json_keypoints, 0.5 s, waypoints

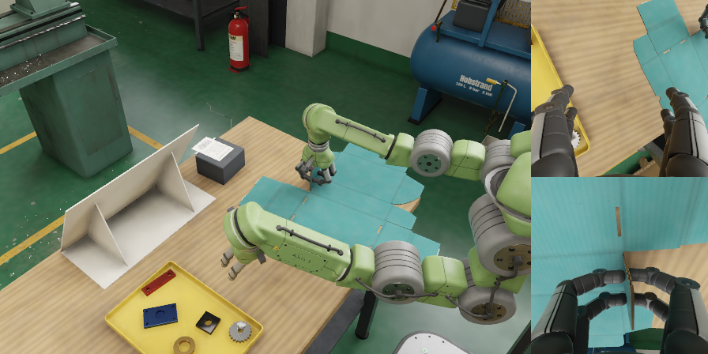R 625 -64 28, 1 -11 -99, 99 12 -1, 0, tips 18 0 123, 18 16 127, -18 18 127, -18 2 126. L 536 343 129, 25 -37 -89, -37 -89 26, 126, tips 18 74 147, 18 -74 147, -18 -74 147, -18 74 147. Base. Camera 74 871 1018, 47 -57 -67, -77 -63 0
{"right": {"points": [624.7, -50.7, 147.3, 615.5, -64.8, 28.1, 635.4, -62.4, 27.9], "thumb": [18.4, 0.3, 123.1], "index": [18.4, 16.0, 127.0], "middle": [-18.4, 17.9, 127.1], "ring": [-18.4, 2.3, 126.3]}, "left": {"points": [505.5, 387.0, 236.8, 508.6, 277.8, 148.5, 563.2, 407.9, 110.4], "thumb": [18.5, 74.1, 146.7], "index": [18.4, -73.6, 146.9], "middle": [-18.4, -74.2, 146.8], "ring": [-18.4, 73.7, 147.0]}, "base": [0.0, 0.0, 0.000]}

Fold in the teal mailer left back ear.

{"right": {"points": [622.1, 3.4, 149.0, 620.5, -12.4, 29.6, 637.6, -2.2, 29.7], "thumb": [18.4, 3.0, 121.3], "index": [18.4, 6.9, 122.7], "middle": [-18.4, 6.9, 120.7], "ring": [-18.4, 15.8, 116.2]}, "left": {"points": [505.2, 387.8, 236.6, 508.2, 278.6, 148.3, 562.8, 408.6, 110.2], "index": [18.4, -73.8, 146.9], "middle": [-18.4, -73.5, 146.7], "ring": [-18.4, 74.0, 146.9]}, "base": [0.0, -0.1, 0.000]}
